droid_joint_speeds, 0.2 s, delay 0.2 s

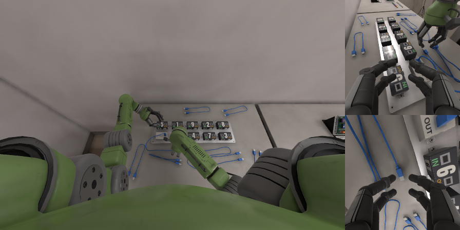R joints -39 -57 82 60 32 -103 92, 284 -35 53, 0 -2 -100, 94 -34 0, 27, tips 18 -21 147, 18 21 146, -18 21 147, -18 -22 147. L joints 11 2 52 24 98 -137 23, 455 91 113, -29 -77 -57, -94 34 1, 27, tips 18 22 147, 18 -21 147, -18 -21 147, -18 21 147. Torso joints 810. Base. Head 0 60. Camera 99 0 840, 49 0 -87, 0 -100 0

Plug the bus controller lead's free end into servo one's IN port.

[0.01, 0.02, -0.08, 0.03, -0.01, 0.03, -0.48, 0.79, 0.000, 0.000, 0.000, 0.000, 0.000, 0.000, 0.000, 0.000, 0.000, 0.000, 0.000, 0.000, 0.00, 0.00, 0.00, 0.00, 0.00, 0.00, 0.00, 0.79, 0.000, 0.000, 0.000, 0.000, 0.000, 0.000, 0.000, 0.000, 0.000, 0.000, 0.000, 0.000, 0.000, 0.000, 0.000, 0.00, 0.00, 0.00]
